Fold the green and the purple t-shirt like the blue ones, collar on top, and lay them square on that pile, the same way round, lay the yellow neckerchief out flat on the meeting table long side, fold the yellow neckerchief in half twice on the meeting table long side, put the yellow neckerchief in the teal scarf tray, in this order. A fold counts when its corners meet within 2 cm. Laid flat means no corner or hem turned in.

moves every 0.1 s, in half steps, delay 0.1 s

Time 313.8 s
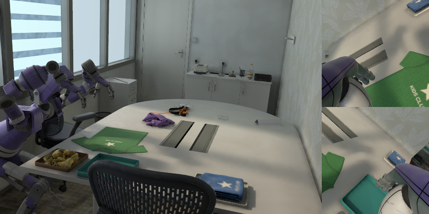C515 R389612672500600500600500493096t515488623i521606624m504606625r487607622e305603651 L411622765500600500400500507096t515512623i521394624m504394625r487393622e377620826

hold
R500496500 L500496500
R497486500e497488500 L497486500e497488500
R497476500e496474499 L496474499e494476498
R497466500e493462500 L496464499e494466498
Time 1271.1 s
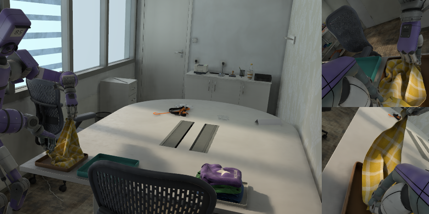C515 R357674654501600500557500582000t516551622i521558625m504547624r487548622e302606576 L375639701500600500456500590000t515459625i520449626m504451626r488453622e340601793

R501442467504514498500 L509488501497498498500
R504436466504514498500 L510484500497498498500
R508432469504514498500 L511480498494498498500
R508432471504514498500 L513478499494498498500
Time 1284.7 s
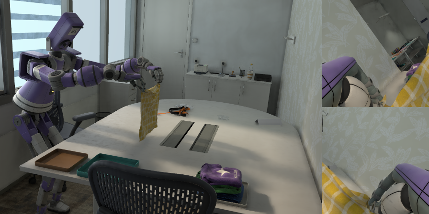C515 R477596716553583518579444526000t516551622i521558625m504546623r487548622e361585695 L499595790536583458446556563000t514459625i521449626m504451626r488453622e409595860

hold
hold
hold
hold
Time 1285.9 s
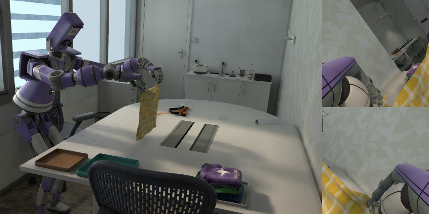C515 R477596716553583518579444526000t516551622i521558625m504546623r487548622e361585695 L499595790536583458446556563000t514459625i521449626m504451626r488453622e409595860

hold
R490514503499498502500 L491512506502502501500
R479528505498498503500 L479528512503502502500e490512527
R464542506497498508500 L467542516504502505500
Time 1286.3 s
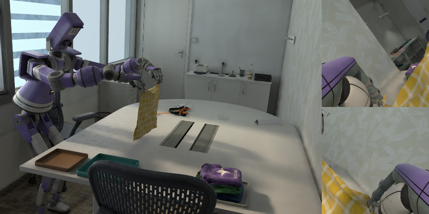C515 R476598717552584518579445527000t516551622i521558625m504546623r487548622e361586694 L498597791535584458446555564000t514459625i521449626m504451626r488453622e409595861

R453548508496498509500e465506470 L457550516507502507500
R450552509497498510500 L454556516507504507500
R451548510499496509500 L454554516507504507500
R453552511496496509500 L452552515508504506500
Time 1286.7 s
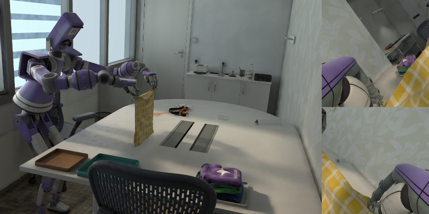C515 R466608718546587516582451529000t516551622i521558625m504546623r487548622e353588688 L488608795531587462445549568000t514459625i521449626m504451626r488453621e405601870

R452554513495496511500 L448550515510504507500
R451550514497496510500 L446550513509504509500
R451548514497496510500 L448550515507504507500
R450550516497494510500 L449552513508504506500
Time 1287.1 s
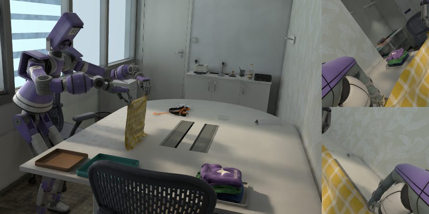C515 R455620721540591515585458532000t516551622i521558625m504546623r487548622e346591684 L477620798526591467445542572000t514459625i521449626m504451626r488453621e399605879

R450550516496494509500e470504486 L451550514508506506500
R448550515495494511500e472502488 L451548514509506509500
R447548516495494511500e474504489 L448548515509506509500
R450546516495494511500 L448546515510508507500
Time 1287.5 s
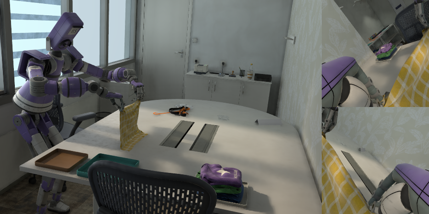C515 R443631725532594513586465537000t516551621i521558625m504546623r487548622e339592681 L465631802520594472446535576000t514459625i521449626m504451626r488453622e393608886

R450548516496492512500 L447546516510508507500
R448546515496492512500 L445546515510508507500
R446546513495494511500 L446548513510506507500e480496525
R446546513496494509500 L449546513510506507500
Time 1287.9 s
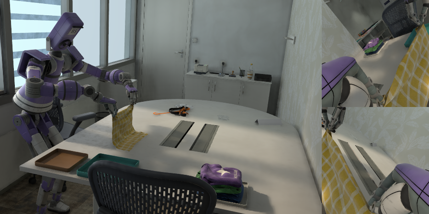C515 R432641728524596511587474543000t516551621i521558625m504546623r487548622e334594679 L453641805514596478449527582000t514459625i521449626m504451626r488453622e388609892

R445548512495492511500 L448548515510508507500
R446546513495490511500 L448548515510510507500
R445550515495490511500 L446550513511510505500
R447548516493490510500 L448548512511510505500
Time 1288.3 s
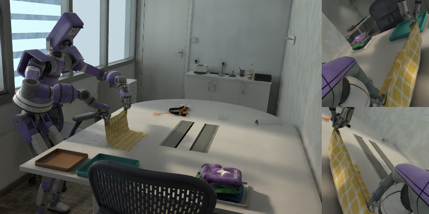C515 R421650731517598509586481548000t516551621i521558625m504546623r487548622e329596678 L443650808509598483452519586000t514458625i521448626m504451626r488453622e383609897

R447548516493490510500 L448548512511510505500
R447550516493490510500 L446548513511510505500
R450550516496490509500e490502497 L449546513510510507500
R458540512497492508500e493502500 L459538510508508506500
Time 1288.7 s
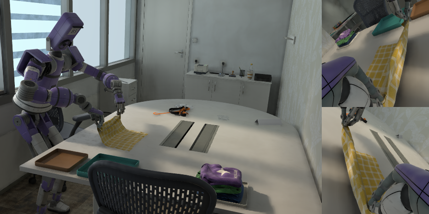C515 R409661735509599505583490555000t516551621i521558625m504546623r487548622e325598678 L431661811505599491458510590000t514458625i521448626m504451626r488453622e379609900

R467530509495494507500 L468532507505506503500
R482516504 L485516504
L496506502502500501500
L500500500
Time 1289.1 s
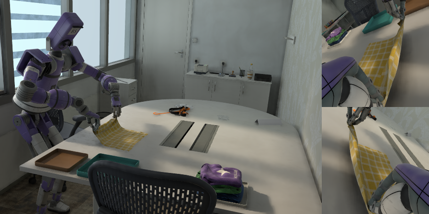C515 R401668737505600503581495559000t516551621i521558625m504546623r487548622e323599678 L424668813502600495462506592000t514458625i521448626m504451626r488453621e377610901

hold
hold
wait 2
R497504500500494500500 L496504499500508500500
R492508501499486502500 L490506500503514500500
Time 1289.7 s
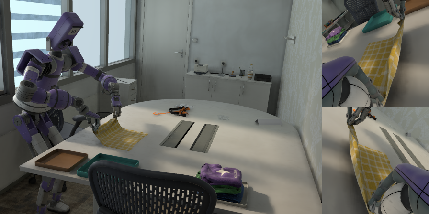C515 R401668737504600503581495559000t516551621i521558625m504546623r487548622e323599678 L424668813502600495462505592000t514458625i521448626m504451626r488453622e377610901

R486512502498480503500 L483510503504520501500
R483514503498476503500 L480516503504524501500
R479516505498472503500 L478518504504526501500
R477518505496472502500 L478516504504526501500
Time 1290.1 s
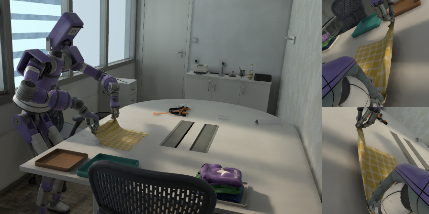C515 R399670737502600502572497570000t516552621i521558625m504546623r487548622e324599678 L420670814501600497476503597000t514458625i521448626m504451626r488453621e378610901

R477516505496474502500 L477518505503526502500
R476518503498474503500 L475520504502528501500
R473520503499474502500 L474520506502528501500
R472520505500472500500 L473520508502526501500
